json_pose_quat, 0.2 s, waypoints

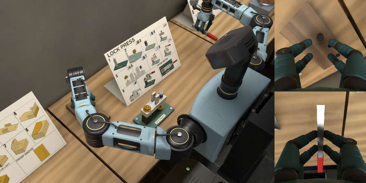R 466 -538 148, 0 0 -100, -7 -100 0, 6, tips 19 -11 131, 19 12 131, -19 11 131, -19 -11 131. L 584 249 85, 0 0 -100, 67 75 0, 33, tips 19 25 131, 19 -24 131, -19 -25 131, -19 25 131. Base. Camera -129 648 1156, 43 -46 -78, -73 -68 0
{"right": {"position": [0.466, -0.538, 0.148], "rotation": [0.001, 0.999, -0.036, -0.001], "gripper": 0.006, "thumb": [0.019, -0.011, 0.131], "index": [0.019, 0.012, 0.131], "middle": [-0.019, 0.011, 0.131], "ring": [-0.019, -0.011, 0.131]}, "left": {"position": [0.584, 0.249, 0.085], "rotation": [0.001, -0.357, -0.934, -0.002], "gripper": 0.033, "thumb": [0.019, 0.025, 0.131], "index": [0.019, -0.024, 0.131], "middle": [-0.019, -0.025, 0.131], "ring": [-0.019, 0.025, 0.131]}, "base": [0.000, 0.000, 0.000]}

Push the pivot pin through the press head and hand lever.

{"right": {"position": [0.466, -0.538, 0.147], "rotation": [0.001, 0.999, -0.033, -0.003], "gripper": 0.000, "thumb": [0.019, 0.002, 0.125], "index": [0.019, -0.009, 0.121], "middle": [-0.019, -0.009, 0.121], "ring": [-0.019, 0.009, 0.121]}, "left": {"position": [0.584, 0.249, 0.057], "rotation": [0.004, -0.358, -0.934, -0.002], "index": [0.019, -0.025, 0.131]}}
